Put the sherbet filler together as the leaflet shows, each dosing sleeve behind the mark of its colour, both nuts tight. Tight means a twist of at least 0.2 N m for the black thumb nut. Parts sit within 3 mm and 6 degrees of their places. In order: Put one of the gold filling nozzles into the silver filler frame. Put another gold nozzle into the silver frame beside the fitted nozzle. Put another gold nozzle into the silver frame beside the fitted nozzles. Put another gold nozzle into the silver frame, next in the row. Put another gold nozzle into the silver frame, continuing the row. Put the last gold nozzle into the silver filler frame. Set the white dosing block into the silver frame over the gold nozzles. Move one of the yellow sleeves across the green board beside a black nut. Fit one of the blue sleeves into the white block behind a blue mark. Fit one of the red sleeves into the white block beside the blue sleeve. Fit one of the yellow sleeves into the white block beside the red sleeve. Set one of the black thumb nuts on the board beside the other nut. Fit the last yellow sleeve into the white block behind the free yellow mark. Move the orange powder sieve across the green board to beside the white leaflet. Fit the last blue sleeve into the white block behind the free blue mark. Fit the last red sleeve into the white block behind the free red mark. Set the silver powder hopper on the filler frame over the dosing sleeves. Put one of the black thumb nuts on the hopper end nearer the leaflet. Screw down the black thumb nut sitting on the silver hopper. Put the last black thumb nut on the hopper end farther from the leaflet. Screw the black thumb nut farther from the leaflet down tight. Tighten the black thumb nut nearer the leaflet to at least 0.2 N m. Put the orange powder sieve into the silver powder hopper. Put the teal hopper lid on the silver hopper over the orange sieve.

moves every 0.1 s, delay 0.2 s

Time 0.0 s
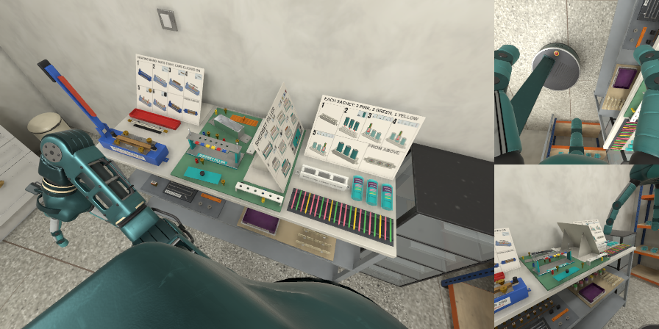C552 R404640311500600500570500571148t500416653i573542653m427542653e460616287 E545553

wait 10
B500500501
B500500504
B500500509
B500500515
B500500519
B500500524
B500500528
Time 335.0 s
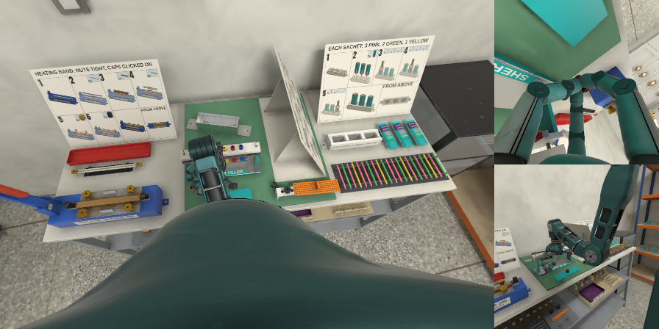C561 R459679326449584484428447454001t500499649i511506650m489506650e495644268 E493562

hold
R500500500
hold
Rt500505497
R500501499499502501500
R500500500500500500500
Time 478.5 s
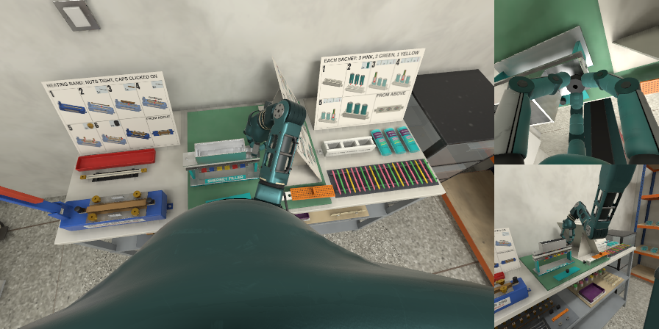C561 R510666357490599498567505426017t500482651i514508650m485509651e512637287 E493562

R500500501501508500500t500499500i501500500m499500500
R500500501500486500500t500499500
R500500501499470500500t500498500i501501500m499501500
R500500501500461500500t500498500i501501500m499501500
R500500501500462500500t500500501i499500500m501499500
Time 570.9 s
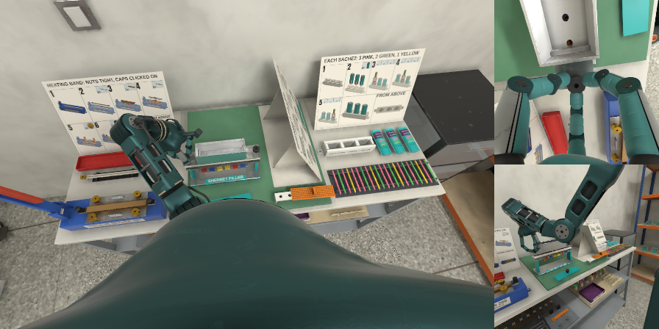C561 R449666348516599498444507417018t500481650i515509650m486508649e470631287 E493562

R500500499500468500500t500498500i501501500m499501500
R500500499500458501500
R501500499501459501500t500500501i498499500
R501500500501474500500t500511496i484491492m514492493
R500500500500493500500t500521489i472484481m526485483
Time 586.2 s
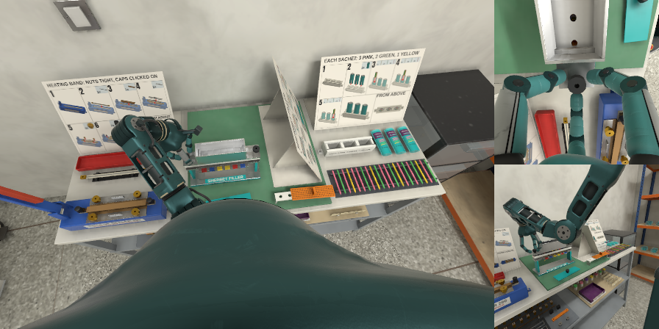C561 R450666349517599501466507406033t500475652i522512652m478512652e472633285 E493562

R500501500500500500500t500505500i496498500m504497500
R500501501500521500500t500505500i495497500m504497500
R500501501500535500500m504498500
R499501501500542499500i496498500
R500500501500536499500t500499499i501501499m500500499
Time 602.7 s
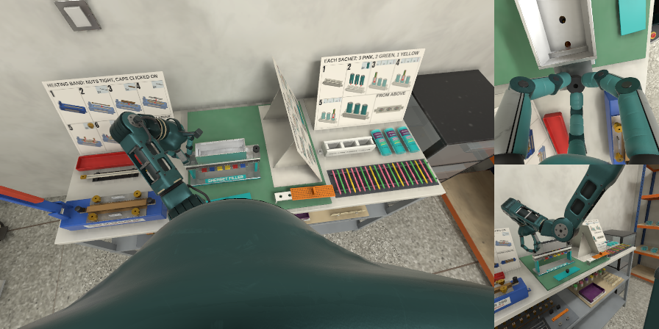C561 R450666349517599498447507416018t500482651i514508650m485509650e470631288 E493562

R501500500500464501500t500498500i501500499m499501500
R501500499500458501500t500498500m499501500
R501500499501464501500t500502502i503502502m496502502
R501501499501480500500t500502501i504502502
R500501500500500500500t500503501m497502502
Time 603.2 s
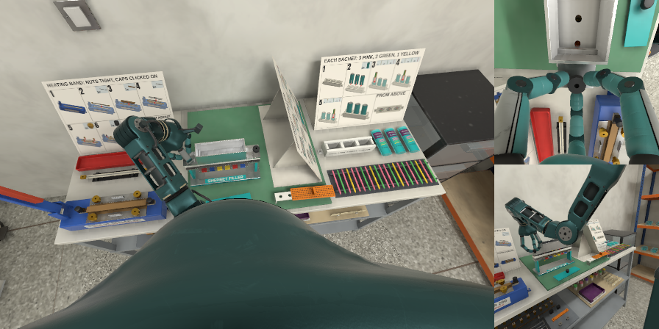C561 R450666349516599502474506404023t500480651i517510650m482510650e474635283 E493562

R499501501500521500500t500507496i491495496m509495496
R499501501500535500500t500517491i477487487m523487487
R500501501499541499500t500526484i467481476m533481476
R500500500499536499500t500525484
R500500500500521499500t500524485
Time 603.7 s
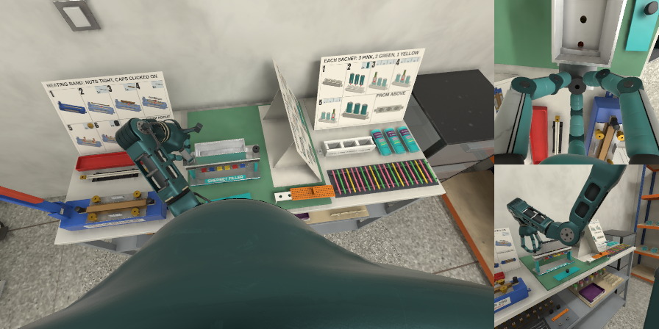C561 R450666349516599502466507406019t500483651i515509650m483510650e473634284 E493562

Ri472484479
hold
R499500500500500500500
hold
hold
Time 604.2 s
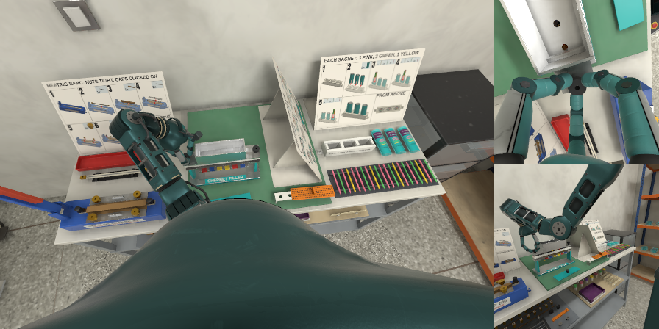C561 R450666349516599496437507423017t500485650i514508650m484509650e469630289 E493562

Rt500515492i482489489m519489489
R498499500500498500500t500503499i497498499m504498499
R498499499500484500500t500499500i501500500m499500500
R498499498500468500500t500499500i501501500m499501500
R499500498500459500500t500499499i501501499m498501499
R500500499501460501500t500502499i497498499m502499500
R500499500501474501500t500514494i484490492m516491493
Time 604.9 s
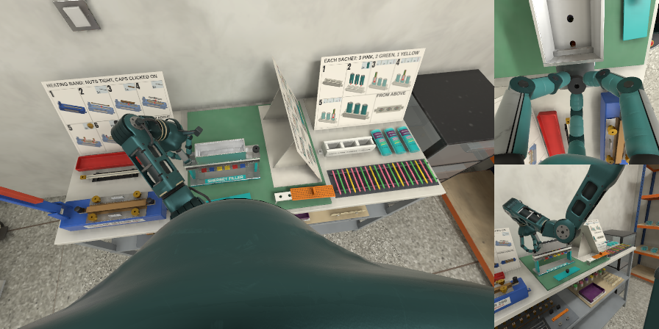C561 R449666348517599500462507408022t500481651i516510651m482510650e472633285 E493562

R500499500501493501500t500524488i472484482m528484483
R500500501500516500500t500521489i476486484m522487486
R499500501499532499500t500518490i479488486m519489488
R499500502499540499500t500520489i478487486m520488487
R500500502500540499500t500516492i482489489m517490490
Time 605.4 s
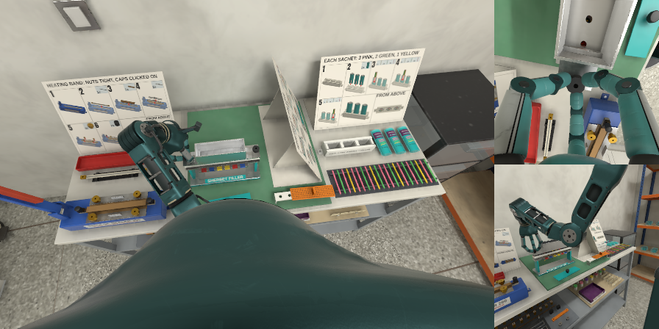C561 R449666348516599503477507403017t500483651i514508650m485509650e476636281 E493562

R500500502500527499500t500506498i493496497m506497498
R500500501500509500500t500499500i500500499m499500500
R500500500500486500500t500499500i501500500m499501500
R501500500500468500500t500498499i501501499m498501499
R501500499501459501500t500498500i501501500m498501500
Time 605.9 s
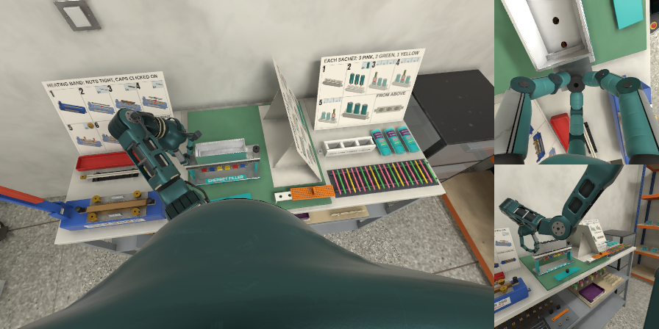C561 R449666349516599496439507421021t500481652i516509651m484509650e469630289 E493562

R501499499501460501500t500502500i498499500m500500501
R501500499501474501500t500513495i485491493m513492494
R500500500500493500500t500524488i473485483m526485484
R500501500499516500500t500524486i472484480m528484480
R500501501499532499500t500522487i475485482m526485482
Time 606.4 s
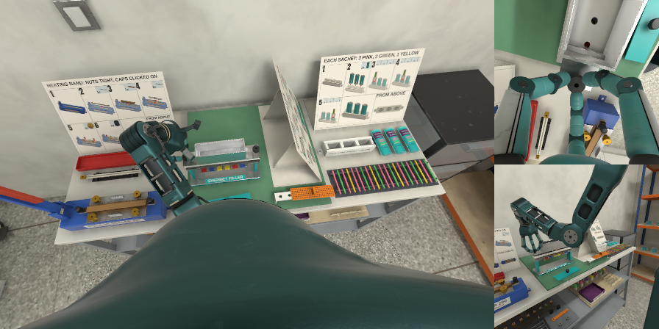C561 R449666349515599506491507401019t500482651i515509650m484509650e476637281 E493562

R500502500500540499500t500522487i473484480m526485481
R500502500500540499500t500518490i477487485m522487486
R501502500500527500500t500506497i492495496m508495496
R501501500500509500500t500499500i500500501m499500500
R500501499500486500500t500498500i501500500m499501500
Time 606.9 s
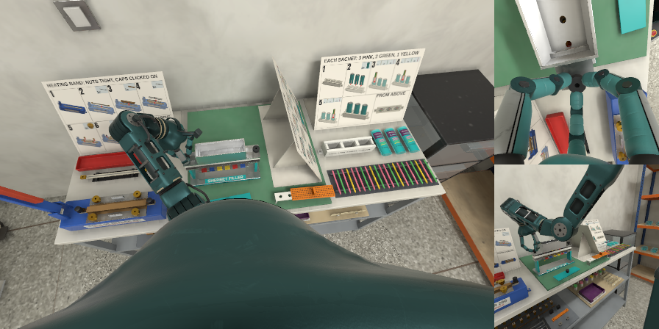C561 R449666349516599496440507420017t500483650i515509650m485509650e470631287 E493562

R500501498500470500500t500498500i501501500m499501500
R500501498500470500500t500498500i501501499m498501500
R501500499500478500500t500498500i501501499
R501500500500484501500m499501500
R500500500501486501500t500498500
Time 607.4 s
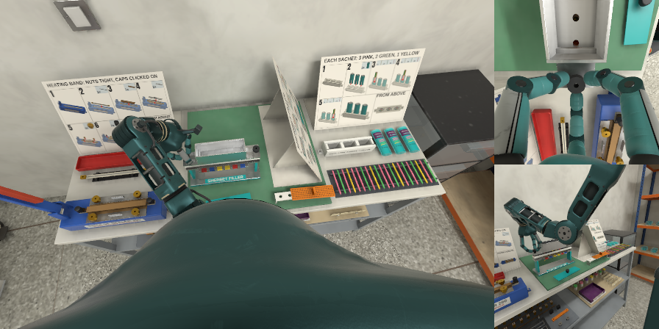C561 R450666348517599501467507406024t500480651i517510651m482510650e473634284 E493562

R500500500501486501500t500498501i502501501m499501501
R500500500500487500500t500499501i502501502m498501502
R500500500500492500500t500502501i500500502m500500502
R500500500500500500500t500503501m502499502
R500500500500517500500t500503501i497498501m503498501
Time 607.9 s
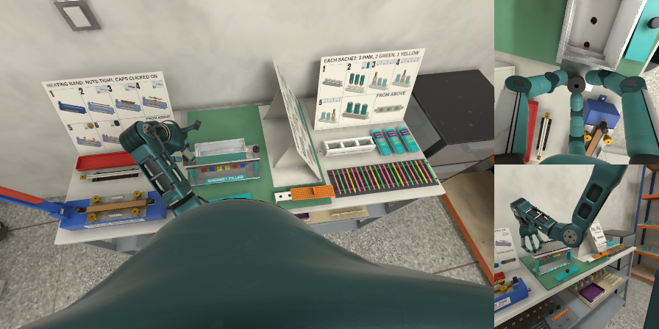C561 R450666349515599505491507401028t500478652i519511651m480511652e477637281 E493562

R499500501499532500500t500504500i496498500m504498500
R499500502500540500500t500501500i499500500m502499499
R500501502500539499500t500504498i495497497m507496497
R500500501500526499500t500501499i498499498m504498498
R501499500500508499500t500497499i502501499m498501499
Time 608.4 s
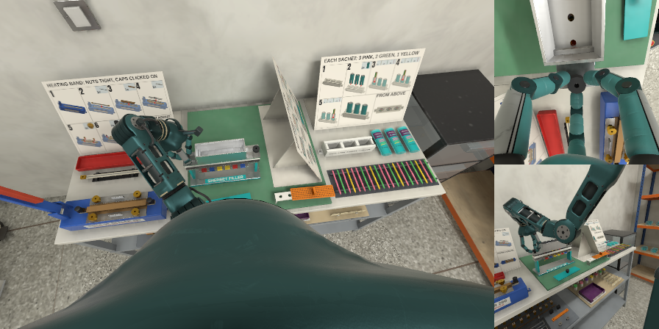C561 R450666349516599498450507414022t500481653i517510653m483510653e472633285 E493562

R501499498500485500500t500493500i505503500m494503500
R500498497500468500500t500493501i505503501m494504501
R500499497500459501500t500495501m495503501
R501499499500459501500t500502500i498499500m502499500
R501500500501474501500t500505500i496498500m505497500
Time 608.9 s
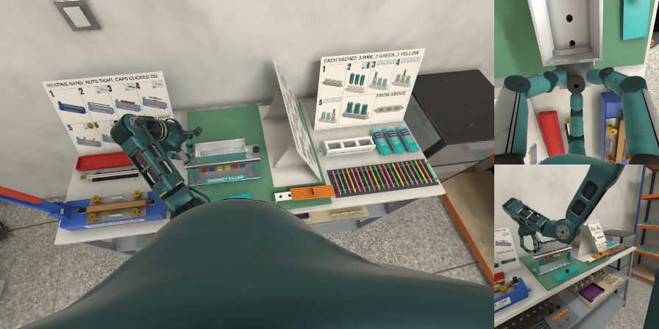C561 R449666348517599500462507408032t500475652i521512652m479512652e472633285 E493562

R500500501501493500500m505497500
R499501501500516500500t500505500i496498500m504498500
R499502501499532500500t500504500i496498500m504498500
R499501502499540499500t500507497i491495496m509495496
R500500502500539499500t500508496i490494495m511494494
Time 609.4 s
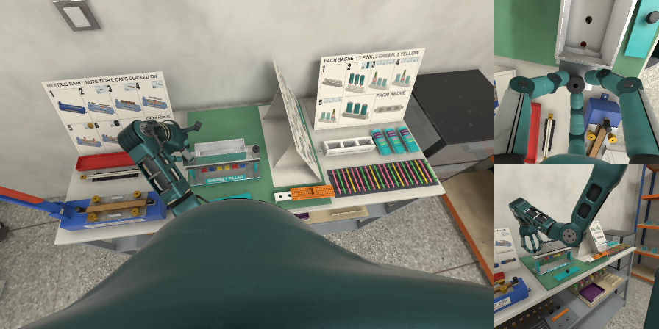C561 R449666348516599503477507403023t500480653i517510652m483510653e476636281 E493562

R501499501500526499500t500502498i498499498m503498498
R501499500500509500500t500498500i502501500m498501500
R501498499500486500500t500496501i502501500m497502501
R501498498500468500500t500496501i503502500m497502501
R501499498500458500500t500496500i503502500m497502500
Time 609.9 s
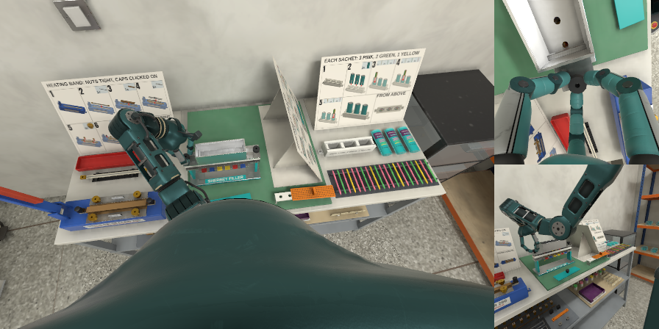C561 R450666348516599496437507422021t500481652i517510652m484509652e469630288 E493562

R500500499501460501500t500503500i498499500m501500500
R500500500501475501500t500505500i496498500
R501500500500493501500t500504500i496498500m501500500
R500501501500515500500t500501500i499500500m502499500
R499501501500532499500t500505497i494496496m508495496
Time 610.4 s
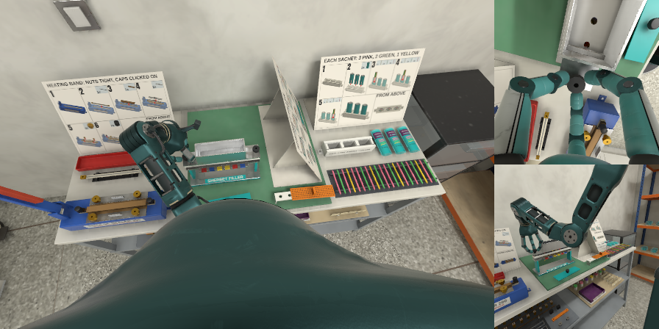C561 R449666348515599506490507401025t500480652i518510652m481511653e476637281 E493562

R499500501500540499500t500510495i488493493m514492492
R499500501500539499500t500510495i487493493m514492492
R500499501500527500500t500506497i493496496m509495495
R501499501500509500500t500498499i501501499m500500499
R501499499500486500500t500493501i506503501m494503501
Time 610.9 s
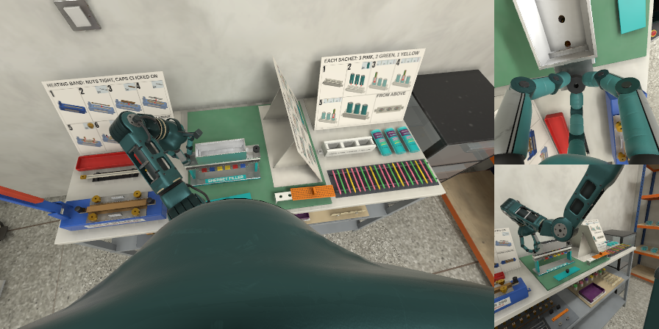C561 R450666348517599497445507417019t500482652i515509651m484509651e471631287 E493562

R501498498500468500500t500491501i506504501m493504501
R501499498500458501500i506504502m493504502
R501500499500459501500t500502501i499500501m501500501
R501500500501475500500i496498500
R500500501501494500500m505497500
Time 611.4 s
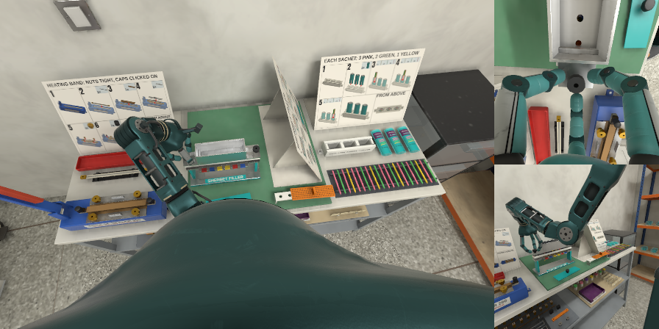C561 R450666349516599501469506405034t500474652i522512652m478513652e474635284 E493562

R499501501500515500500t500506500i495497500m505497500
R499501500499532500500i496498500m505497500
R499501501500540500500t500507497i492495496m509495496
R500501501500539499500t500513493i484491491m517490490
R501500501500525499500t500512494i486492492m514492491
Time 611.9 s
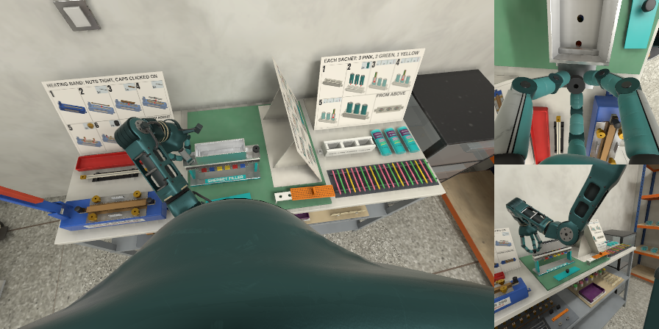C561 R450666348516599500463506407022t500481653i516510653m483510653e474635283 E493562

R501499501500511499500t500512494i487492492m514492491
R501499500t500515492i483490489m518490489
Rt500516492i481489488m520489488
Rt500512494i484491491m516491491
Rt500504498i495497497m505497497
R501499500500498500500t500499500i501500500m499500500
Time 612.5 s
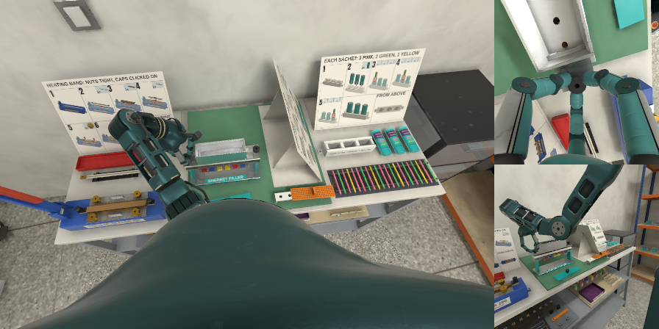C561 R450666348516599496437507423018t500483651i515509651m485509651e469630288 E493562

R500499499500484501500t500498500i501501500m499501500
R500498498500468501500t500498500i501501500m499501500
R501499498500459501500t500497500i502501500m498501500
R501499499501460500500t500503499i495497498m504498498
R500500500501475500500t500515493i481489489m518490490
R500500501500493500500t500525487i470482479m530483480
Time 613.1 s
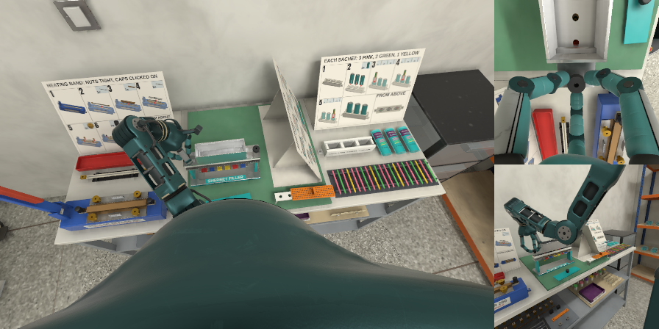C561 R450666348516599501470506405024t500480652i518510652m482510652e474635283 E493562

R500500501499516500500t500527484i469482476m532481476
R499500501500532500500t500523486i473484480m529483479
R499501501500541500500t500517491i479488487m523486486
R498501501500540499500t500514493i483490490m519489489
R499500501500527499500t500505498i494496497m507496497
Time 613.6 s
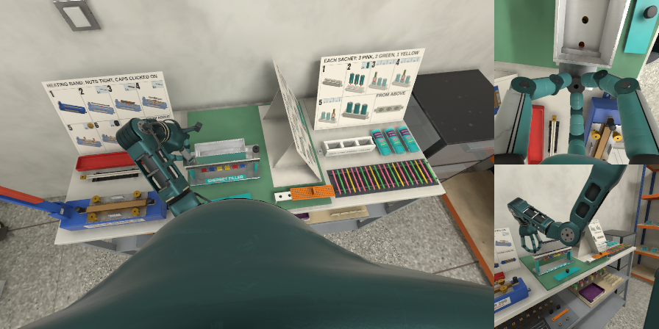C561 R450666348516599502470506405017t500484651i514508650m484509650e474635283 E493562

R499500501500509499500t500499500i500500499m500500499
R499500500500486500500t500499500i501500500m499500500
R499500500500468501500t500498500m499501500
R500500499501459501500i501500499m498501500
R500500499501460501500t500502500i498499500m501499500
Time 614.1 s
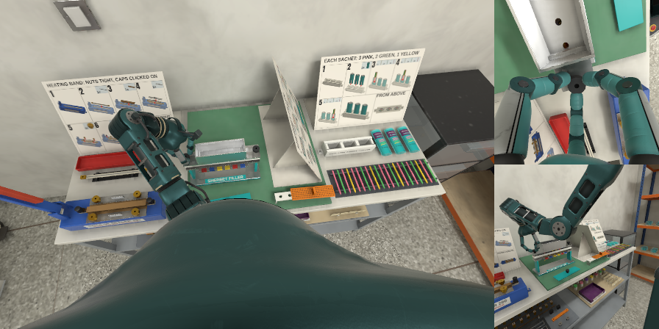C561 R450666349517599496444506418021t500481651i516509651m483510651e470631288 E493562

R500500500501475500500t500512495i486492493m514492493
R500500501500493500500t500521489i474485483m526485484
R500501501500515500500t500524487i471483479m528484481
R499501501500532500500t500524486i471483478m528484480
R500501502500541500500t500525485i470483477m528484479
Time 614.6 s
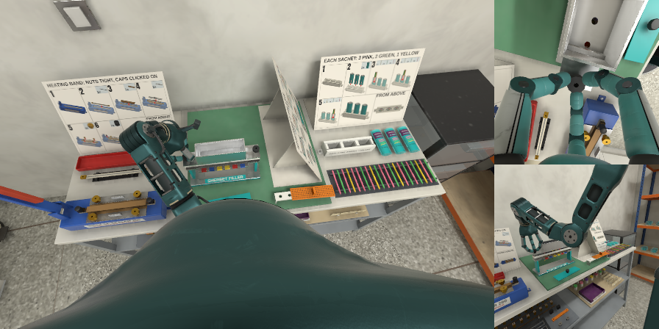C561 R449666349516599505491507401019t500482651i515509651m484509650e476637281 E493562

R500501502500541499500t500520489i477487484m522487485
R501502502500528499500t500507497i493496497m508495496
R501504501499510500500t500494503i503502502m500500499
R501504500499487501500t500493503i503502502m499501500
R501503499500469501500t500491503i504502502m499501500
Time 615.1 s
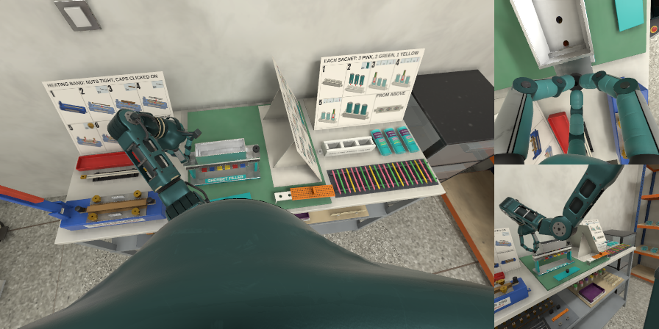C561 R449665349517599496439507421012t500488648i512507649m485508650e469630289 E493562

R501504499500459500500t500491503i505503501m498501500
R501504500500460500500t500496504i505503503m496502502
R501503501500475501500t500501500i498499499m503499499
R501501500501493501500t500504499i494496499m505497499
R500501500500515500500t500505498i491495497m508495497
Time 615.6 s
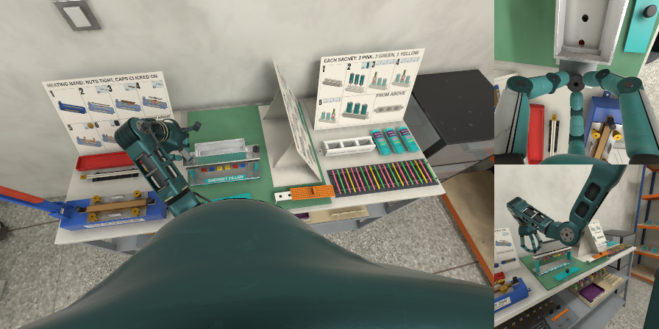C561 R449665349516599504483506402023t500480651i517510651m482510651e475636282 E493562

R499501500500532499500t500505498i492495497
R499501501500541499500t500506497i492495496m508495496
R499501502500540499500t500505498i493496497m506496497
R500500502500526499500t500502499i498499499m502499499
R501500500500509500500t500499500i501500500m499501500
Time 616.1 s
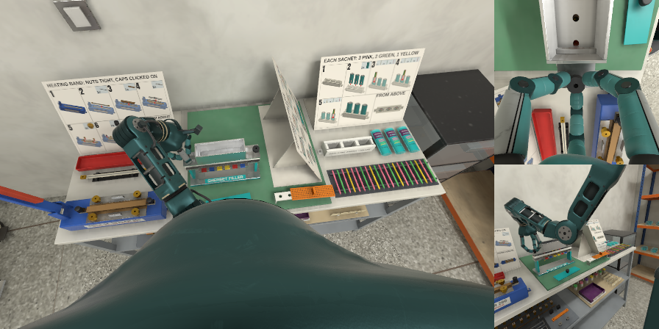C561 R449666349516599499456507410020t500481651i515509651m484509651e472633286 E493562

R501499498500486501500m498501501
R501499498500468501500t500497500i501501499m497502500
R501499498500459500500t500497500m497502500
R501499499501460500500t500500501i499499501m498501501
R500500500501474501500t500502501i498499501m497502501
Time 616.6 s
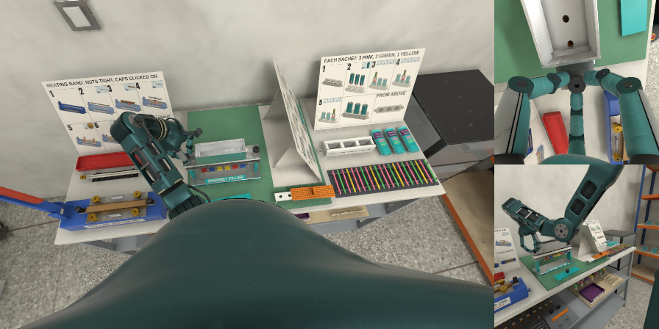C561 R450666348516599499455506411023t500480651i517510652m482510651e472633285 E493562

R500501500500493501500
R500501501500516500500i499500500m499501501
R499501501499532499500t500507497i490494495m511494496
R499501501500540499500t500513494i483490490m518490492
R499500501500539499500t500514493i482489489m519489490
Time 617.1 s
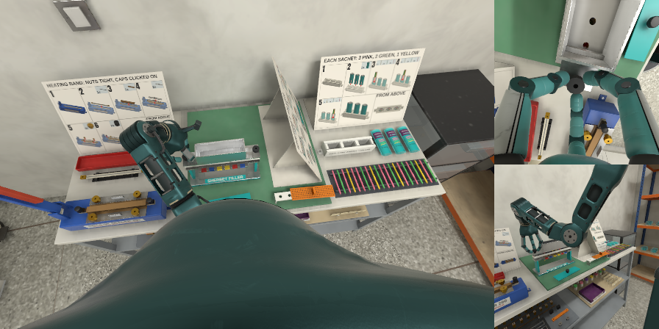C561 R450666348515599504483507402025t500480652i516509652m479512652e475636281 E493562

R500499501500526499500t500508496i488493493m511494494
R500499501500509500500t500499499i499500498m501499499
R500499499500486500500t500492501i506504500m494503502
R500498498500468500500t500491502i507504501m493504503
R500498498500459501500t500492502i507504501m493504502
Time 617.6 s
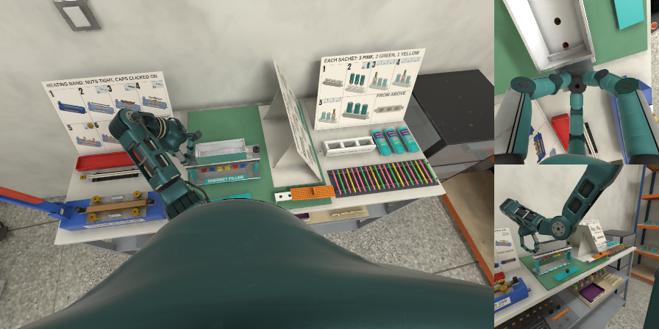C561 R450666348516599495438507422019t500483651i515509652m484509650e469630288 E493562

R501499499501460501500t500502501i499500501m500500501
R501501500501474501500t500505500i496498500m504498500
R501501500500493500500t500506500
R500501501500516500500t500506500i495497500m505497500
R499501501500532500500t500501500i499499500m501499500
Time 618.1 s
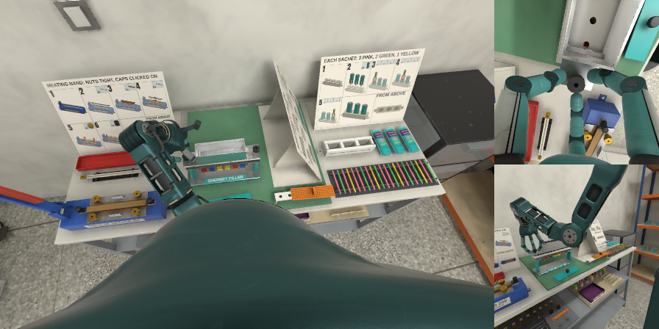C561 R450666348515599505490507401030t500477653i520512653m479512653e477637281 E493562

R498501501500540499500t500508497i491495496m510494496
R499500501499539499500t500508496i490494495m511494495
R500500501500526499500t500503499i497498499m503498499
R501499500500509500500t500499501i502501501m497501501
R501499498500486500500t500497501i502501501m496502501
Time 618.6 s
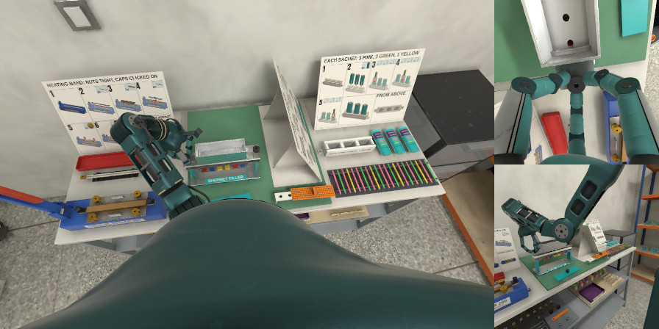C561 R450666348516599497444507417020t500481652i516509652m484509652e470631287 E493562

R500499498500467500500t500497500i503502500m496502500
R500499498500458500500t500497500i503502500m496502500
R501499499501460501500t500504499i497498499m504498499
R501500500501475501500t500506498i494496498m506496498
R501500501500493501500t500514493i482490491m518490491
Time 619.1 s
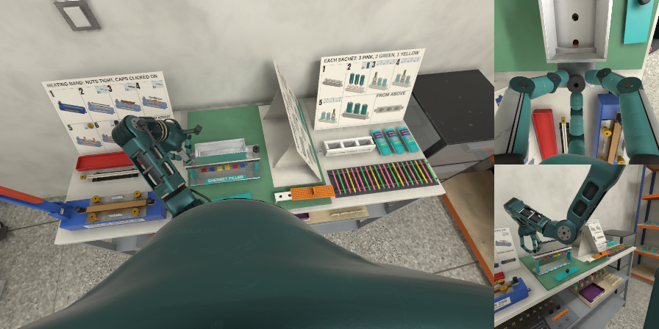C561 R449666348517599501469506405027t500479653i519511653m480511653e473634284 E493562

R500501501499515500500t500522488i474485483m526485483
R499501501500532500500t500518490i479488486m522487486
R499500501500541499500t500519490i477487485m524486484
R499500502500540499500t500520489i476486483m525485483
R500500502500526499500t500522488i476486483
